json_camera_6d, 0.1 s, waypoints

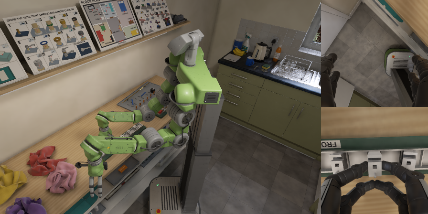R -386 269 1520, -5 81 59, -61 44 -66, 15, tips 18 -15 146, 18 17 146, -18 5 141, -18 -5 141. L -297 359 1032, -5 80 60, -4 -60 80, 126, tips 18 74 147, 18 -74 147, -18 -74 147, -18 74 147. Base. Camera 2068, 5 -80 -60
{"right": {"position": [-0.386, 0.269, 1.520], "rotation": [0.789, 0.393, -0.472, -0.612, 0.442, -0.656], "gripper": 0.015, "thumb": [0.018, -0.015, 0.146], "index": [0.018, 0.017, 0.146], "middle": [-0.018, 0.005, 0.141], "ring": [-0.018, -0.005, 0.141]}, "left": {"position": [-0.297, 0.359, 1.032], "rotation": [-0.998, -0.016, -0.060, -0.038, -0.604, 0.796], "gripper": 0.126, "thumb": [0.018, 0.074, 0.147], "index": [0.018, -0.074, 0.147], "middle": [-0.018, -0.074, 0.147], "ring": [-0.018, 0.074, 0.147]}, "base": [0.000, 0.000, 0.000]}

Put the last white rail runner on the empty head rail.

{"right": {"position": [-0.385, 0.275, 1.525], "rotation": [0.791, 0.394, -0.468, -0.610, 0.445, -0.656], "gripper": 0.001, "thumb": [0.018, 0.012, 0.132], "index": [0.018, -0.024, 0.120], "middle": [-0.018, -0.022, 0.124], "ring": [-0.018, 0.022, 0.123]}, "left": {"position": [-0.296, 0.358, 1.033], "rotation": [-0.998, -0.017, -0.061, -0.038, -0.603, 0.797], "gripper": 0.126, "thumb": [0.018, 0.074, 0.147], "index": [0.018, -0.074, 0.147], "middle": [-0.018, -0.074, 0.147], "ring": [-0.018, 0.074, 0.147]}, "base": [0.000, 0.000, 0.000]}
